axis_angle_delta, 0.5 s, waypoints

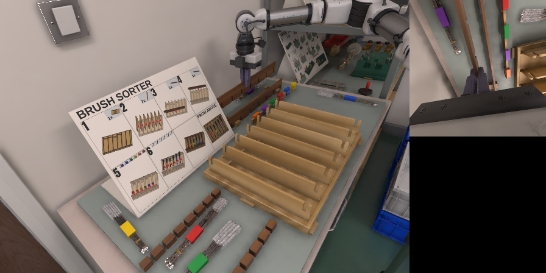R 798 -70 924, 0 -1 -100, -100 0 0, 5. Base. Camera 312 673 1308, 58 -57 -58, -75 -65 -10

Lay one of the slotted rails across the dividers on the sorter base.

position: -2.7 -0.1 2.7; rotation: 0.01 1.00 0.02 0.1; gripper: 0.0
base: 0.0 0.0 0.0
